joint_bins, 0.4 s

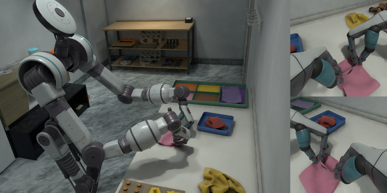R joints 45 12 -26 87 41 -86 26, 697 3 46, -42 35 -84, 90 25 -35, 0, tips 21 48 154, 31 62 155, 5 63 155. L joints 46 20 -23 84 52 -88 11, 701 102 45, -47 -29 -83, -85 40 35, 0, tips 22 -45 154, 30 -64 155, 6 -64 155. Torso joints 530. Base. Camera 842 -1306 1024, -21 87 -45, 98 20 -7

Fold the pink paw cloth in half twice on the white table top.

130 127 128 119 129 132 124 0 128 128 128 128 128 128 128 128 128 131 126 126 120 126 131 124 0 128 128 128 128 128 128 128 128 128 128 128 128 128
